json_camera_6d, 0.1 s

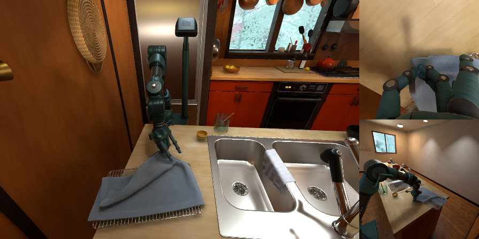R -91 160 865, 7 88 46, 77 24 -58, 0, tips 0 -12 143, 35 89 140, 12 4 145, -12 5 145, -35 89 140. Camera 1552, 0 -85 -52
{"arm": {"position": [-0.091, 0.160, 0.865], "rotation": [0.629, -0.401, 0.666, 0.774, 0.244, -0.584], "gripper": 0.000, "thumb": [0.000, -0.012, 0.143], "index": [0.035, 0.089, 0.140], "middle": [0.012, 0.004, 0.145], "ring": [-0.012, 0.005, 0.145], "little": [-0.035, 0.089, 0.140]}}

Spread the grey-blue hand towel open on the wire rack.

{"arm": {"position": [-0.088, 0.148, 0.856], "rotation": [0.630, -0.401, 0.665, 0.774, 0.245, -0.584], "gripper": 0.000, "thumb": [0.000, -0.002, 0.139], "index": [0.035, 0.084, 0.143], "middle": [0.012, -0.003, 0.142], "ring": [-0.012, -0.003, 0.142], "little": [-0.035, 0.084, 0.142]}}
